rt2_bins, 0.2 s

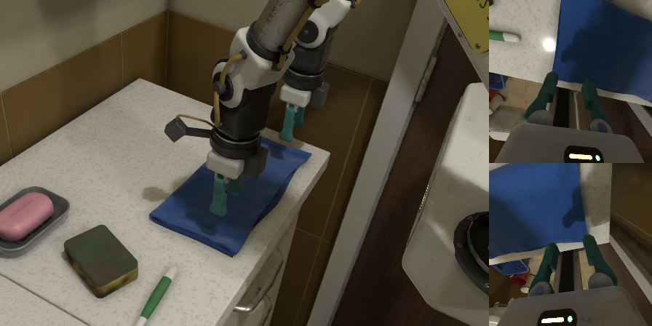R 404 -156 950, 0 0 -100, 2 -100 0, 37. L 411 76 950, 0 0 -100, 1 -100 0, 37. Camera 186 602 1456, 29 -74 -61, -88 -45 13

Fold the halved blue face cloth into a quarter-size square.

0 127 127 128 128 128 87 137 135 107 131 125 125 87 159
